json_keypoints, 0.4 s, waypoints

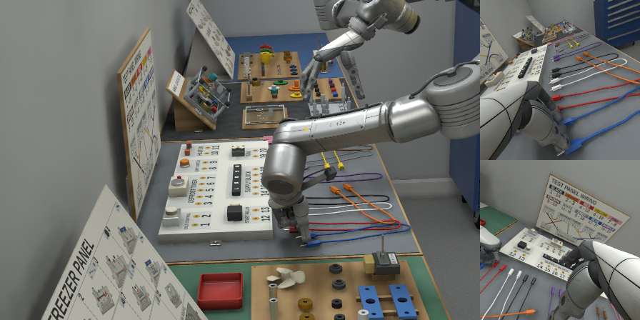R 504 68 237, 2 17 -99, 99 -10 0, 104, tips 9 -10 133, 25 112 135, 6 113 135, -11 113 131. L 594 320 6, -25 -6 -97, -25 97 1, 0, tips 18 -39 122, 19 -60 124, 7 -48 69, -11 -46 61. Base. Camera 664 1831 734, 3 -94 -34, -100 -2 -5
{"right": {"points": [502.5, 47.7, 355.6, 442.8, 74.3, 237.5, 565.8, 61.4, 237.2], "thumb": [8.7, -10.1, 133.0], "index": [24.9, 112.4, 134.9], "middle": [6.5, 112.8, 135.3], "ring": [-11.3, 113.3, 131.3]}, "left": {"points": [623.5, 327.2, 122.5, 591.0, 330.1, 6.6, 596.1, 310.8, 6.4], "thumb": [17.8, -39.2, 122.5], "index": [19.1, -60.0, 123.6], "middle": [7.0, -48.1, 68.6], "ring": [-10.6, -45.7, 61.0]}, "base": [0.0, 0.0, 0.000]}

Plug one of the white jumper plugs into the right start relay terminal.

{"right": {"points": [503.2, 48.4, 355.2, 443.5, 74.9, 237.1, 566.5, 62.1, 236.8], "thumb": [8.8, -9.9, 133.1], "index": [24.9, 112.2, 134.9], "middle": [6.5, 112.7, 135.4], "ring": [-11.4, 113.0, 131.4]}, "left": {"points": [620.7, 323.9, 138.3, 588.1, 325.8, 22.4, 592.8, 306.3, 22.5], "thumb": [19.8, -55.4, 115.5], "index": [22.0, -45.0, 115.6], "middle": [7.0, -48.0, 69.8], "ring": [-10.6, -45.6, 62.1]}}
